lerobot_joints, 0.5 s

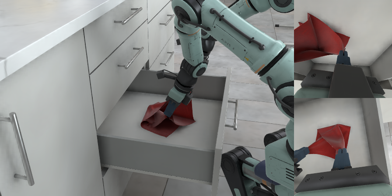R joints -42 58 -37 71 30 32 133, 512 78 519, 29 28 -92, 71 -70 1, 2. L joints 10 36 15 111 -101 38 -65, 417 217 461, 35 22 -91, -54 84 0, 2. Torso joints 32. Camera -431 761 1075, 77 -41 -48, -49 -87 -3
{"right_j1.pos": -42.5, "right_j2.pos": 58.0, "right_j3.pos": -36.5, "right_j4.pos": 71.1, "right_j5.pos": 30.4, "right_j6.pos": 31.8, "right_j7.pos": 133.2, "right_grip.pos": 2, "left_j1.pos": 10.5, "left_j2.pos": 36.1, "left_j3.pos": 15.3, "left_j4.pos": 110.6, "left_j5.pos": -100.6, "left_j6.pos": 37.6, "left_j7.pos": -64.7, "left_grip.pos": 2, "t1.pos": 31.6}

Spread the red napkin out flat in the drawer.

{"right_j1.pos": -45.8, "right_j2.pos": 44.4, "right_j3.pos": -36.7, "right_j4.pos": 82.1, "right_j5.pos": 29.8, "right_j6.pos": 28.2, "right_j7.pos": 128.4, "right_grip.pos": 0, "left_j1.pos": 10.4, "left_j2.pos": 15.4, "left_j3.pos": 18.2, "left_j4.pos": 125.4, "left_j5.pos": -86.8, "left_j6.pos": 38.7, "left_j7.pos": -68.9, "left_grip.pos": 0, "t1.pos": 31.6}
